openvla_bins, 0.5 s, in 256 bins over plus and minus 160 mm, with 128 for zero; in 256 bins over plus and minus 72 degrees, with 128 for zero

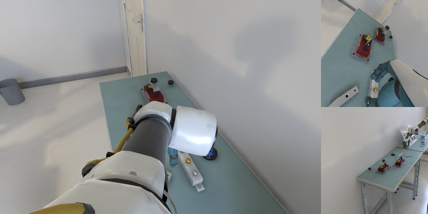R 31 131 505, 0 79 61, -7 -61 79, 40, tips 15 19 124, 23 74 125, 7 74 125, -10 40 66, -21 39 60. Base. Camera 548, 0 -79 -62

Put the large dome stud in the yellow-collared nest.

147 126 136 128 156 150 106 128 128 128 128 128 128 128 128 128 128 128 128 128 128 128 128 128 128
